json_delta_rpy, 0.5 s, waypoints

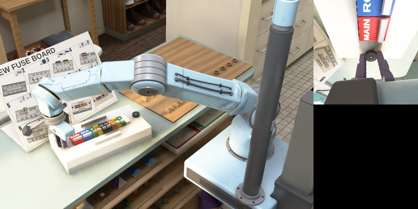R 500 479 79, 0 0 -100, -100 0 0, 23. Base. Camera -423 960 948, 56 -58 -59, -72 -69 -1

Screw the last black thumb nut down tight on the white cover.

{"arm": {"position": {"x": -2.8, "y": -5.8, "z": -2.1}, "rotation": {"roll": 0.0, "pitch": 0.0, "yaw": -38.2}, "grip": 0.00}, "base": {"forward": 0.0, "left": 0.6, "turn_left": 0.0}}
